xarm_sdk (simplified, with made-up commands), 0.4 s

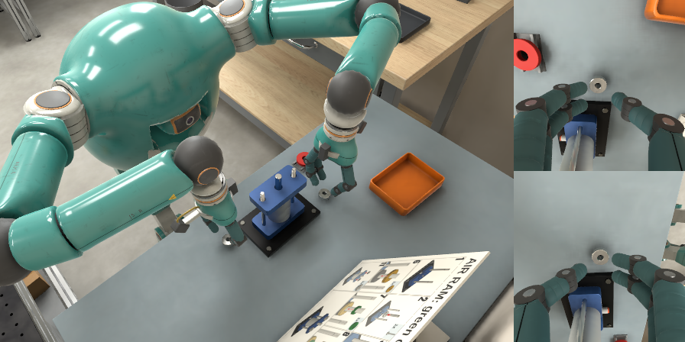R 453 -109 53, 0 9 -100, -100 0 0, 29, tips 0 -23 145, 12 22 146, -12 22 146. L 509 117 53, 0 -9 -100, 100 0 0, 28, tips 0 23 146, 12 -22 147, -12 -21 147. Base. Camera 807 -303 749, -48 38 -79, 66 75 -4
right.set_servo_cartesian([453.3, -108.7, 53.2, -180.0, 5.0, -90.0])
right.set_gripper_position(193)
right.move_thumb(0.0, -23.4, 145.1)
right.move_index(11.5, 22.4, 145.9)
right.move_middle(-11.5, 22.2, 146.2)
left.set_servo_cartesian([508.8, 117.0, 53.3, 179.9, 5.1, 90.0])
left.set_gripper_position(188)
left.move_thumb(0.0, 23.2, 145.6)
left.move_index(11.5, -22.1, 146.7)
left.move_middle(-11.5, -21.4, 146.9)
base.move(0.0, 0.0, 0.0)

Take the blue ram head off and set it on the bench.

right.set_servo_cartesian([466.4, -117.8, 149.8, -180.1, 2.7, -90.0])
right.set_gripper_position(396)
right.move_thumb(0.0, -38.5, 146.0)
right.move_index(11.5, 37.9, 146.8)
right.move_middle(-11.5, 37.5, 147.1)
left.set_servo_cartesian([503.6, 97.6, 147.6, 180.1, 4.0, 90.0])
left.set_gripper_position(447)
left.move_thumb(0.0, 42.2, 145.6)
left.move_index(11.5, -41.0, 146.7)
left.move_middle(-11.5, -41.4, 146.9)
base.move(-0.1, -0.1, 0.0)
